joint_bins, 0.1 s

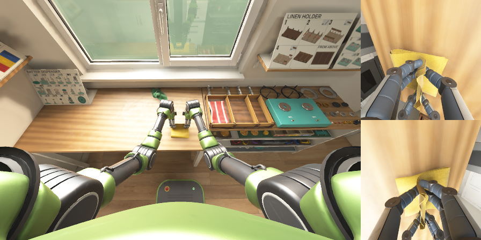R joints -16 22 71 3 -73 -163, 566 -46 816, -38 14 -92, -93 -5 37, 0, tips 0 -5 146, 12 5 147, -12 5 148. L joints -15 22 71 3 -74 -164, 566 53 816, -38 -13 -92, 92 -6 -38, 0, tips 0 4 146, 12 -4 148, -12 -6 147. Torso joints 660. Base. Head 0 58. Camera 104 0 1651, 53 0 -85, 0 -100 0

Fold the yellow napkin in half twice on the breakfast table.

128 128 128 128 128 128 0 128 128 128 128 128 128 128 128 128 128 128 128 128 128 128 0 128 128 128 128 128 128 128 128 128 128 128 128 128 128 128
